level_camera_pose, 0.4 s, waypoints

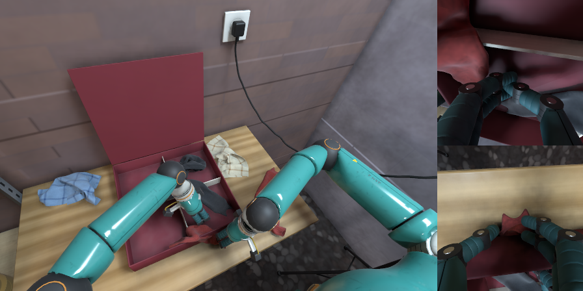R 95 679 217, -17 98 10, -89 -11 -44, 29, tips 0 -23 145, 12 23 147, -12 23 147. L 5 678 279, 37 93 -6, -40 22 89, 0, tips 0 -1 142, 12 1 144, -12 -1 145. Base. Camera 1447, 6 75 65, 100 -8 0
R524670304483598510411489456029t500500500i500500500m500500500 L501670320537593494460522589000t500500500i500500500m500500500 B500500500

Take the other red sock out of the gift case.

R524672305483598510411489456029i500500499m500501500 Lt500492496i500505497m500507496 B499500500
